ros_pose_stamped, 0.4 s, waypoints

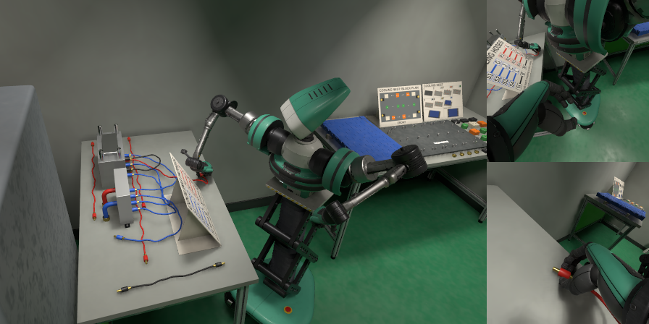R 107 -548 867, -10 -32 -94, -99 8 8, 16, tips 15 30 125, 24 61 125, 7 61 125, -10 40 66, -21 39 59. L 253 291 1143, -35 20 -92, 32 94 9, 29, tips 15 -25 124, 24 -69 125, 7 -68 125, -10 -40 66, -21 -39 60. Base. Camera 1270 645 2093, -65 -51 -56, -65 76 8
right_pose: {position: {x: 0.1074, y: -0.5481, z: 0.8668}, orientation: {x: 0.674, y: -0.720, z: 0.082, w: 0.148}}
right_gripper: {position: 0.0160}
right_thumb: {thumb_x: 0.0154, thumb_y: 0.0300, thumb_z: 0.1247}
right_index: {index_x: 0.0238, index_y: 0.0612, index_z: 0.1255}
right_middle: {middle_x: 0.0066, middle_y: 0.0609, middle_z: 0.1254}
right_ring: {ring_x: -0.0098, ring_y: 0.0403, ring_z: 0.0661}
right_little: {little_x: -0.0215, little_y: 0.0387, little_z: 0.0595}
left_pose: {position: {x: 0.2534, y: 0.2914, z: 1.1426}, orientation: {x: -0.153, y: -0.967, z: -0.074, w: 0.192}}
left_gripper: {position: 0.0288}
left_thumb: {thumb_x: 0.0152, thumb_y: -0.0249, thumb_z: 0.1242}
left_index: {index_x: 0.0241, index_y: -0.0688, index_z: 0.1248}
left_middle: {middle_x: 0.0065, middle_y: -0.0684, middle_z: 0.1253}
left_ring: {ring_x: -0.0099, ring_y: -0.0401, ring_z: 0.0662}
left_little: {little_x: -0.0212, little_y: -0.0389, little_z: 0.0599}
base: {forward: 0.0000, left: 0.0000, turn_left: 0.000}

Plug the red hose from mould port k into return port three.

right_pose: {position: {x: 0.1078, y: -0.5483, z: 0.8652}, orientation: {x: 0.673, y: -0.720, z: 0.082, w: 0.147}}
right_gripper: {position: 0.0002}
right_thumb: {thumb_x: 0.0163, thumb_y: 0.0492, thumb_z: 0.1182}
right_index: {index_x: 0.0227, index_y: 0.0534, index_z: 0.1226}
right_middle: {middle_x: 0.0055, middle_y: 0.0524, middle_z: 0.1212}
right_ring: {ring_x: -0.0098, ring_y: 0.0403, ring_z: 0.0631}
right_little: {little_x: -0.0205, little_y: 0.0399, little_z: 0.0561}
left_pose: {position: {x: 0.2536, y: 0.2908, z: 1.1428}, orientation: {x: -0.153, y: -0.967, z: -0.075, w: 0.192}}
left_gripper: {position: 0.0292}
left_thumb: {thumb_x: 0.0152, thumb_y: -0.0247, thumb_z: 0.1242}
left_index: {index_x: 0.0243, index_y: -0.0686, index_z: 0.1249}
left_middle: {middle_x: 0.0065, middle_y: -0.0691, middle_z: 0.1254}
left_ring: {ring_x: -0.0100, ring_y: -0.0401, ring_z: 0.0663}
left_little: {little_x: -0.0210, little_y: -0.0395, little_z: 0.0593}
base: {forward: 0.0001, left: 0.0001, turn_left: 0.000}
